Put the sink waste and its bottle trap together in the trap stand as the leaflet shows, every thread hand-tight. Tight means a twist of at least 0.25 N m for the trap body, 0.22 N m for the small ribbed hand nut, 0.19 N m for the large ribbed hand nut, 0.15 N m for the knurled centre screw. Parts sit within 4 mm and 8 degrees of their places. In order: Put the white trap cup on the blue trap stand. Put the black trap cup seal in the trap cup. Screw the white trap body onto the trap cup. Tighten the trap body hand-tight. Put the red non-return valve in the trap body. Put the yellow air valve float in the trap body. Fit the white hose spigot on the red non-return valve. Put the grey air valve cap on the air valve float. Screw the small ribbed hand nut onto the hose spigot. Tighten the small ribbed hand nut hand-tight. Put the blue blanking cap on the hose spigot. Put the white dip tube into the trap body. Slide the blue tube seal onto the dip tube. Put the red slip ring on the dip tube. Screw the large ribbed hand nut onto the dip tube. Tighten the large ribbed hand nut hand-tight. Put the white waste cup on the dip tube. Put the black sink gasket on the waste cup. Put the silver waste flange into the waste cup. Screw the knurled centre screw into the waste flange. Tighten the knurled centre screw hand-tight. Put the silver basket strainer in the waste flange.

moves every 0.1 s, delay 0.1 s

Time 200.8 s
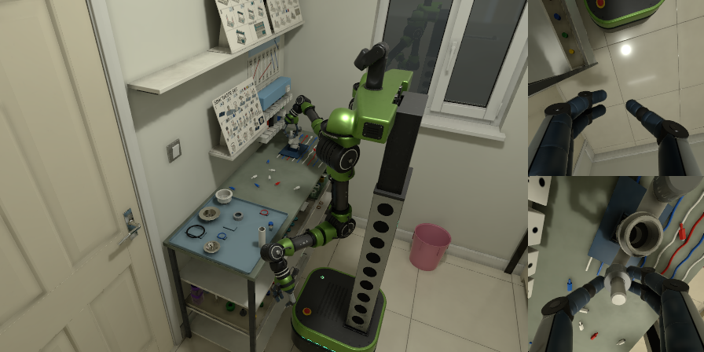C534 R549764760501600499600499497027t500478644i512523646m488522646e596727682 L523805474500600500568499426026t500522646i512479646m488479646e585752531

R500498500502573501500i500483494
R500498500502554501500
R499498500
hold
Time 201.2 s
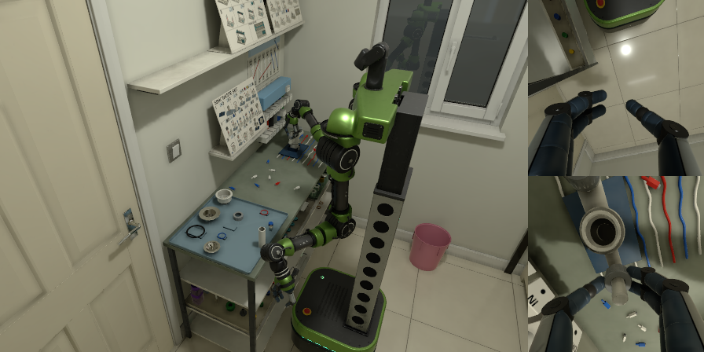C534 R549764760500600499570499429026t500479644i512522646m488522646e596733673 L523805474500600500568500426026t500522646i512479646m488479646e585752531

R500498499501505500500
hold
hold
hold
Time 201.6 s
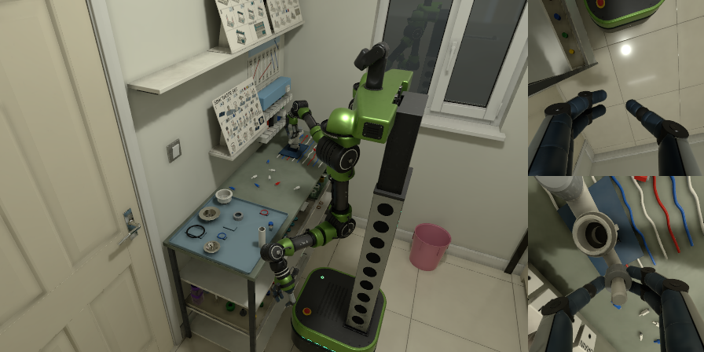C534 R549764761500600500562500421026t500479644i512522646m488522646e595734672 L523805474500600500568500426026t500522646i512479646m488479646e585752531

R500498498500498500500t500513496i500487496m500488497
R500498498500497500500t500504499i500495499m500496499
R500498499500495500500t500499500i500501500m500501500
R500498499500490500500t500498500i500502500m500502500
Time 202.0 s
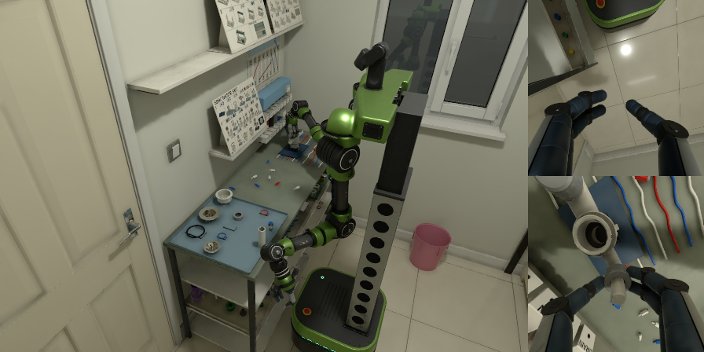C534 R549764761500600500563500422028t500478644i512523646m488522646e595734672 L523805474500600500568500426026t500522646i512479646m488479646e585752531

R501498498500472500500i500503500m500503500
R501499498500452500500
R501499498500436500500
R501499499500428501500
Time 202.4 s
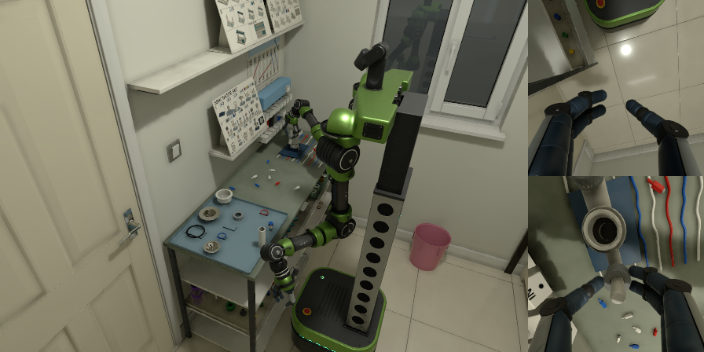C534 R549764760501600499585499447032t500476644i512526646m488525646e596732674 L523805474500600500568500426026t500522646i512479646m488479646e585752531

R500498499500425501500t500500499
R500498499500428502500
R499497498500447502500
R499497498499469502500
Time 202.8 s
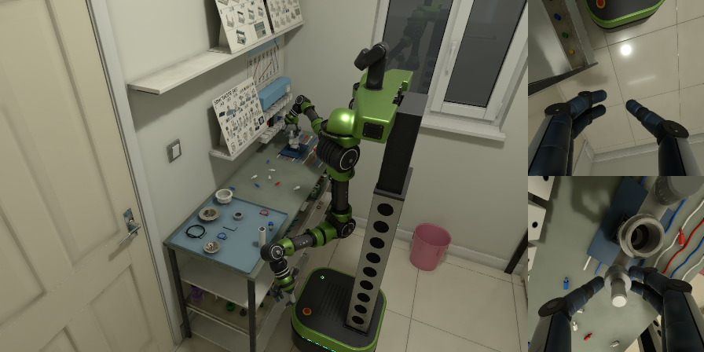C534 R549764760501600500598498522033t500476644i512526646m488525646e596725683 L523805474500600500568500426026t500522646i512479646m488479646e585752531

Rt500500501
hold
hold
hold
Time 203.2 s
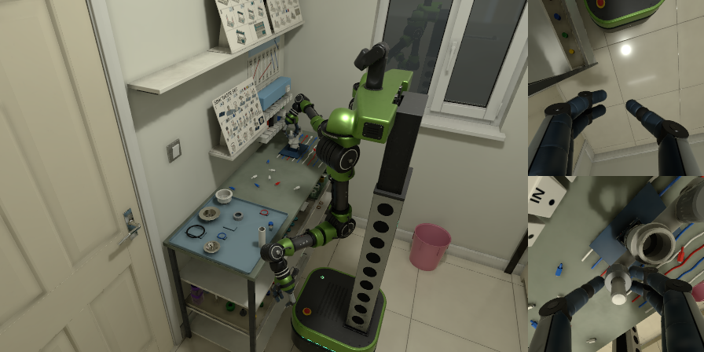C534 R549764760500600500592500539033t500476644i512526646m488525646e595721687 L523805474500600500568500426026t500522646i512479646m488479646e585752531

R500499499500502500500t500501501i500496500m500497500
R500499499500503500500t500503501i500495500m500496500
R501499499500504500500
R501499499500508500500t500503499i500498499m500498499
R501499499501527500500t500511496i500492497m500493498
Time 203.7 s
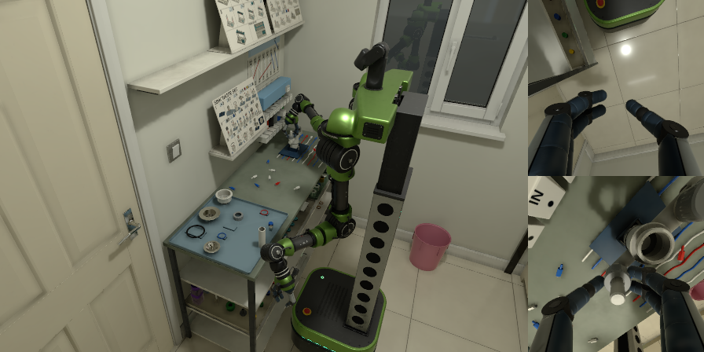C534 R549764760500600500593500537030t500476646i512524647m488524646e595721687 L523805474500600500568500426026t500522646i512479646m488479646e585752531

R501500499501548500500t500518492i500486495m500486495
R500499499501564500500t500520492i500484495m500485495
R500499499500572500500i500484495m500484495
R500499500501576501500i500483495
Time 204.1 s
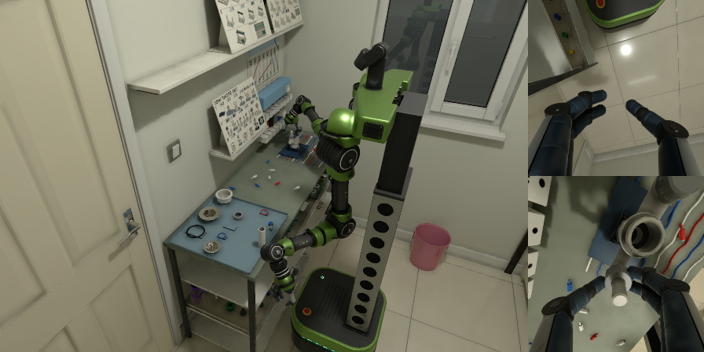C534 R549764760501600500600499498027t500479644i512523646m488523646e597727681 L523805474500600500568499426026t500522646i512479646m488479646e585752531

R500499500501573501500
R500498501502554501500
R499498500
hold
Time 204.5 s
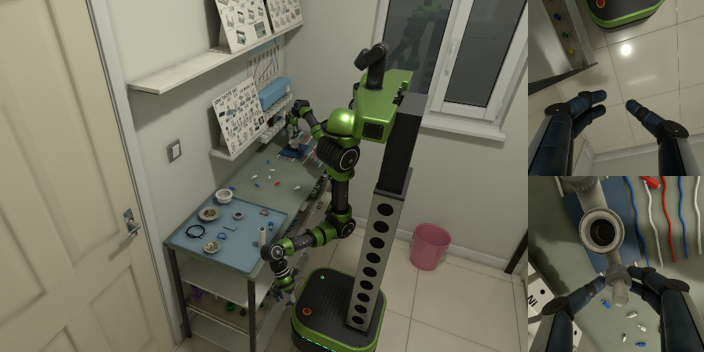C534 R549764760500600499570499429027t500479644i512523646m488523646e596733673 L523805474500600500568500426026t500522646i512479646m488479646e585752531

R500498499501505500500
hold
hold
hold
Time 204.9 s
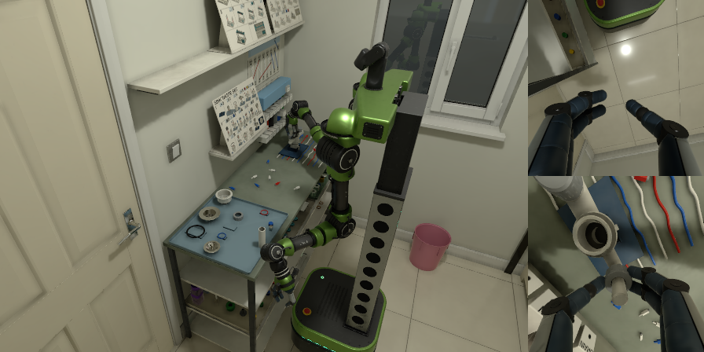C534 R549764761500600500562500421027t500479644i512523646m488523646e595734672 L523805474500600500568500426026t500522646i512479646m488479646e585752531

R500498498500498500500t500514495i500487496m500488496
R500498498500497500500t500505499i500496499m500496499
R500498498500495500500t500499500i500501500m500501500
R500498499500490500500t500498500i500502500m500502500
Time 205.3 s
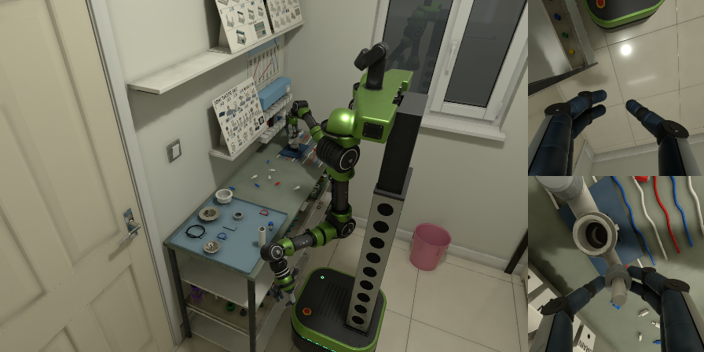C534 R549764761500600500563500422028t500478644i512524646m488523646e595734672 L523805474500600500568500426026t500522646i512479646m488479646e585752531

R501499498500472500500i500502500m500502500
R501499498500452500500
R501499498500436500500
R500499499500428501500
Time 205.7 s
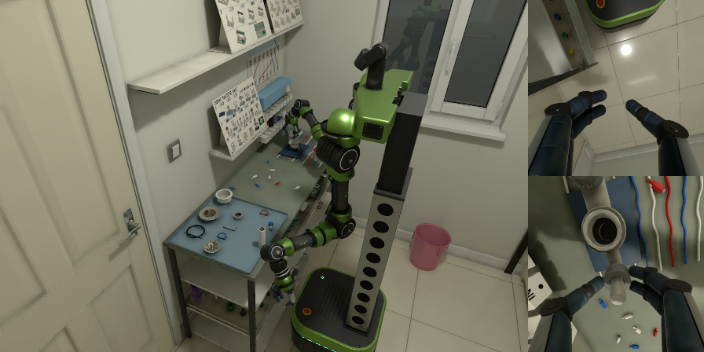C534 R549764760501600500585499447032t500476644i512526646m488525646e596733674 L523805474500600500568500426026t500522646i512479646m488479646e585752531

R500498499500425501500
R500498499500428502500
R499497498500447502500
R499497498499469502500
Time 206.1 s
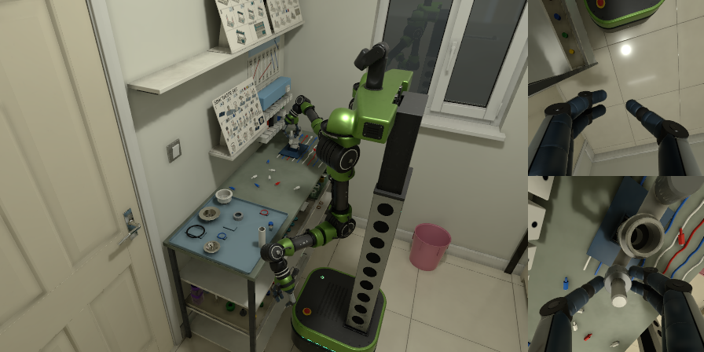C534 R549764760501600501598499522033t500476644i512526646m488526646e596725683 L523805474500600500568500426026t500522646i512479646m488479646e585752531

Rm500499500
hold
hold
hold
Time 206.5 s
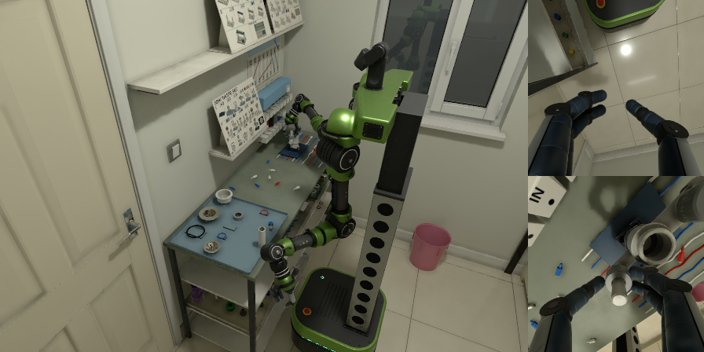C534 R549764760500600500592500539033t500476644i512526646m488526646e595721687 L523805474500600500568500426026t500522646i512479646m488479646e585752531

R500499499500502500500t500501501i500496500m500497500
R500499499500503500500t500502501i500495500m500496500
R501499499500504500500t500503501m500501500
R501499499501508500500t500502500i500498500m500499500
R501499499501527500500t500510496i500492497m500492498
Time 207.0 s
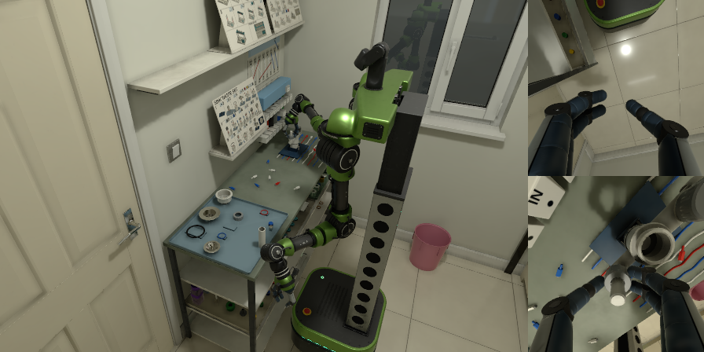C534 R549764760500600500593500537030t500477645i512524647m488524646e595721687 L523805474500600500568500426026t500522646i512479646m488479646e585752531

R501499499500548500500t500517493i500486495m500486496
R500499500500565500500t500513495i500489496m500489497
R500499500500572500500t500514495i500487496m500488497
R500499500501575500500t500516494i500485496m500486496
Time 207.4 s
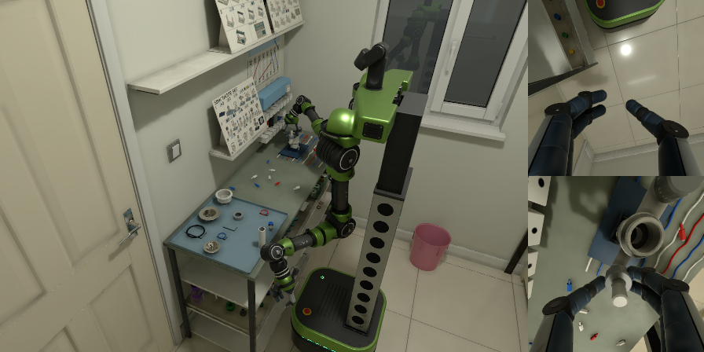C534 R549764760501600499600499497027t500479644i512523646m488523646e597727681 L523805474500600500568499426026t500522646i512479646m488479646e585752531

R500499500502573501500t500518493i500484495m500484495
R499498500502554501500t500519493i500483495
R499498500502531501500
hold
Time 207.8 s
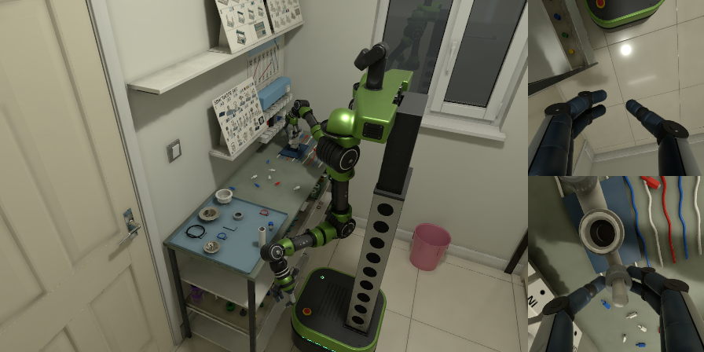C534 R549764761500600499570499429026t500479644i512523646m488523646e596733673 L523805474500600500568500426026t500522646i512479646m488479646e585752531

hold
hold
hold
R500498498500499500500t500514495i500487496m500488496
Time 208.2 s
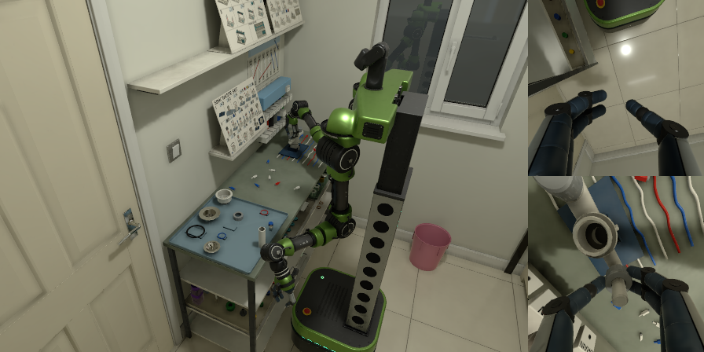C534 R549764761500600500562500421026t500480644i512523646m488523646e595734672 L523805474500600500568500426026t500522646i512479646m488479646e585752531

R500498498500497500500t500505499i500496499m500496499
R500498498500495500500t500499500i500501500m500501500
R501498498500490500500t500498500i500502500m500502500
R501499498500473500500t500498500i500503500m500503500
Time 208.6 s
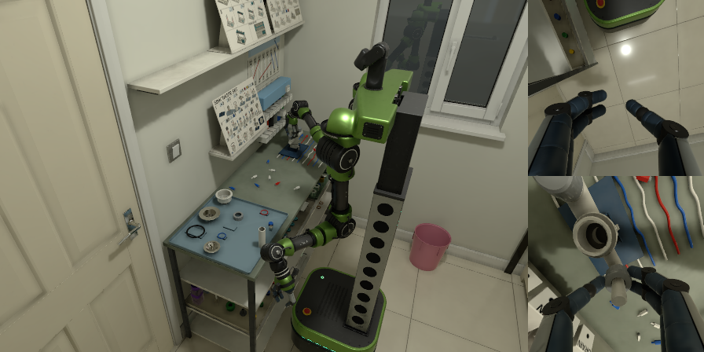C534 R549764761500600500565500424030t500478645i512524647m488524646e595734673 L523805474500600500568500426026t500522646i512479646m488479646e585752531

R501499498500452500500
R500499498500436500500m500501500
R500499499500428501500
R500498499500425502500
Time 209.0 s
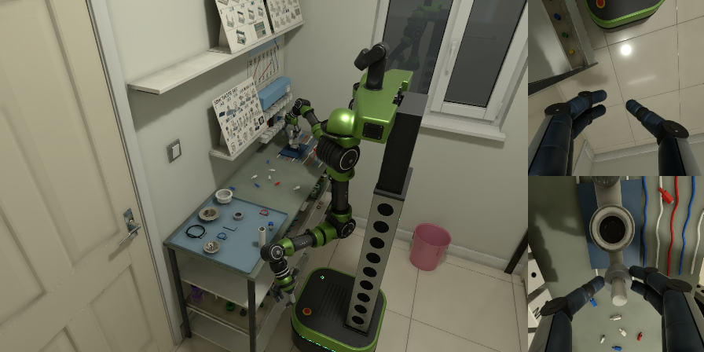C534 R549764760502600499593498464033t500476645i512526647m488526646e597731676 L523805474500600500568500426026t500522646i512479646m488479646e585752531

R500497499500428502500
R499497498500447502500t500498500
R499497498500469502500t500497500
hold
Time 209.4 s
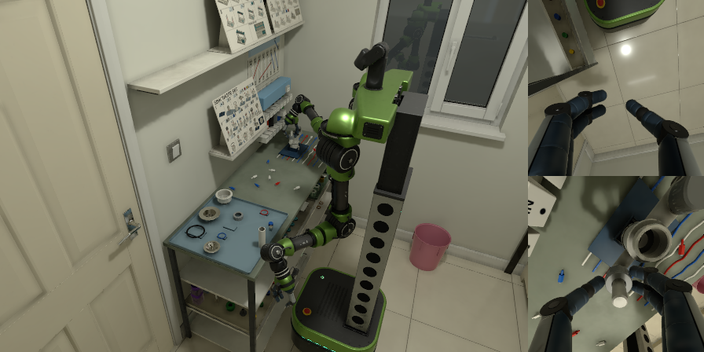C534 R549764760501600501594499533034t500475645i512527647m488526646e596723685 L523805474500600500568500426026t500522646i512479646m488479646e585752531

hold
hold
hold
R501499499500502500500t500503501i500496500m500496500
R501499499500503500500i500495500
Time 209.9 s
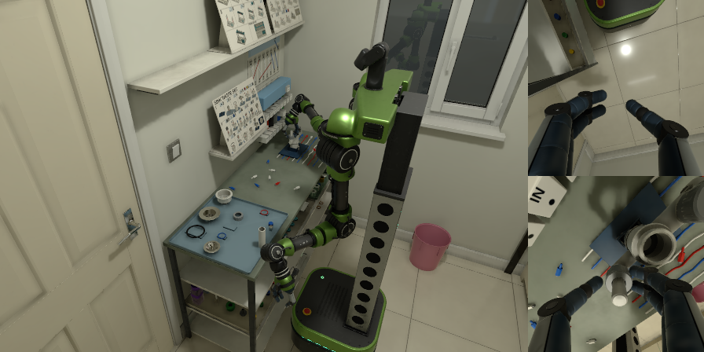C534 R549764760500600500592500539036t500473645i512527647m488526646e595721687 L523805474500600500568500426026t500522646i512479646m488479646e585752531

R501499499500504500500t500504500i500495500m500499500
R500499499500508500500t500505500i500495500m500501500
R500499499500527500500t500504499i500497499m500497499
R500499500500548499500t500511496i500491497m500490498
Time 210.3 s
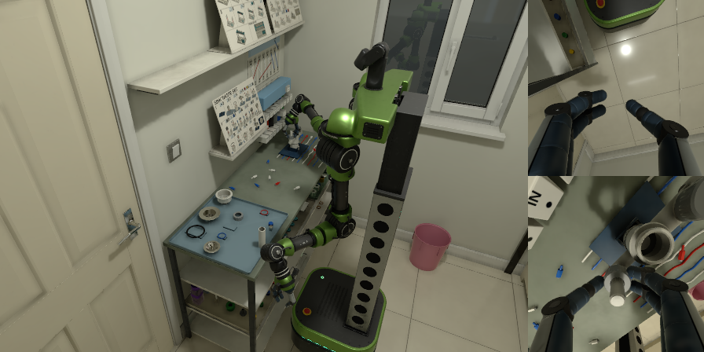C534 R549764760500600500593500536031t500476645i512523647m488524647e595722686 L523805474500600500568500426026t500522646i512479646m488479646e585752531

R501499500500565500500t500517493i500485495m500485496
R500499499500572500500t500519492i500484494m500484495
R500499499501575501500i500484494
R499498500502573501500
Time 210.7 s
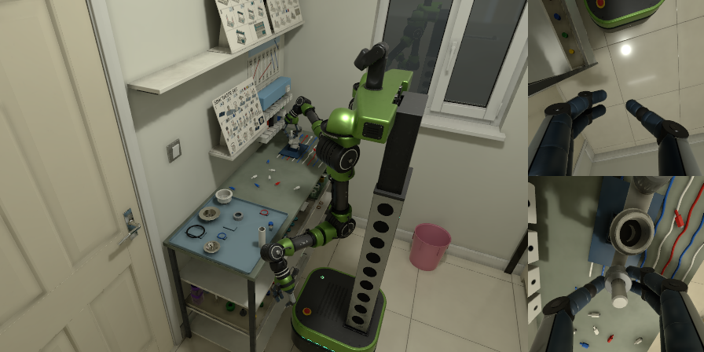C534 R549764760501600499597499478026t500479644i512522646m488523646e597729679 L523805474500600500568500426026t500522646i512479646m488479646e585752531

R499498500502554501500m500484495
R499497500
hold
R500497499501505500500
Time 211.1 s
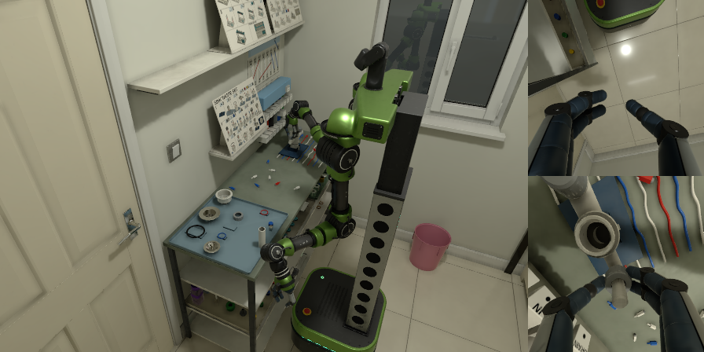C534 R549765761500600499565499424026t500479644i512522646m488523646e596733673 L523805474500600500568499426026t500522646i512479646m488479646e585752531

Rt500515494i500486495m500486495
Rt500511497i500489497m500489497
Rt500512496i500488496
Rt500510497i500490497m500491498
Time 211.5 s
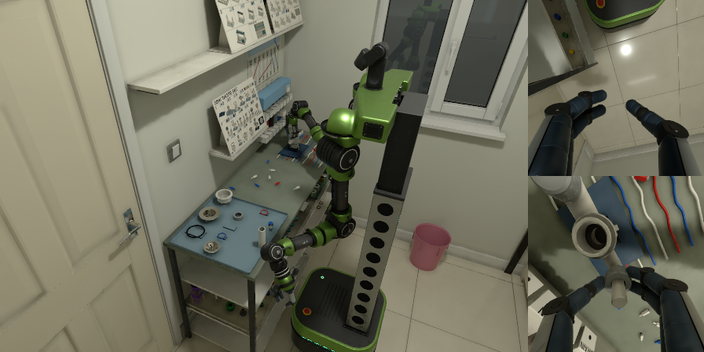C534 R549764761500600500562500421026t500479645i512522646m488523646e595734672 L523805474500600500568500426026t500522646i512479646m488479646e585752531

R500498498500498500500t500504498i500497499m500497499
R501498498500497500500t500500499i500501500m500501500
R501498498500495500500t500498500i500502500m500502500
R501498498500490500500t500498500i500503500m500503500
R500499498500472500500
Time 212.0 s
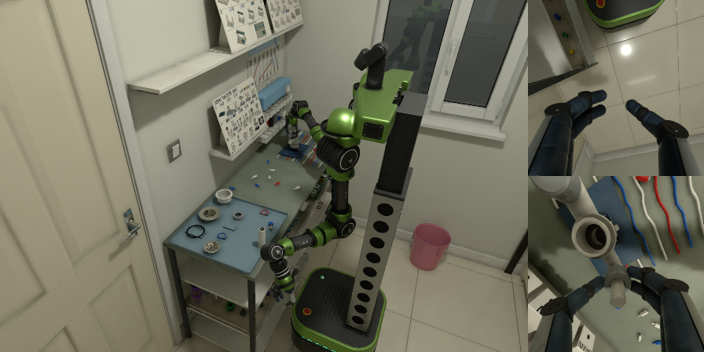C534 R549764761500600500564500423030t500477644i512523646m488524646e596734672 L523805474500600500568500426026t500522646i512479646m488479646e585752531

R500499498500452500500i500502500m500501500
R500499498500436500500i500501500
R501499499500428501500
R500498499500425501500
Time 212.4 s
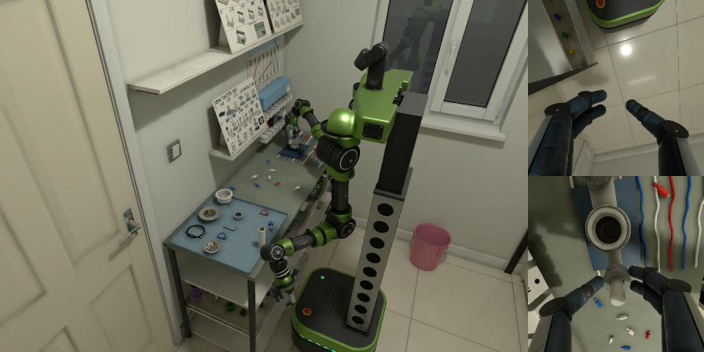C534 R549764760501600500589499455034t500475645i512525646m488526646e597731676 L523805474500600500568500426026t500522646i512479646m488479646e585752531

R500498499500428502500
R499497498499447502500
R499497498499469502500t500499500i500501500
Rt500498500
